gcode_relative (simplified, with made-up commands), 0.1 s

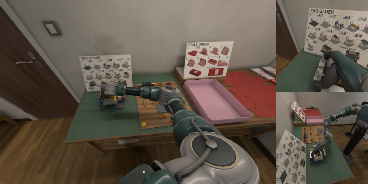R 665 -36 89, 23 49 -84, 90 -43 0, 78, tips 15 1 124, 24 94 125, 6 94 126, -10 40 63, -21 40 57. Base. Head -30 47. Camera 123 -43 620, 59 -34 -73, -50 -86 0

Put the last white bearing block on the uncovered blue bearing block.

G91 G1 X0.0 Y0.0 Z0.0 A0.0 B0.0 C0.0 S76.1
M100 (thumb) 0.8 -1.4 -0.4
M100 (middle) 0.0 0.9 0.0
M100 (ring) 0.1 0.1 -0.9
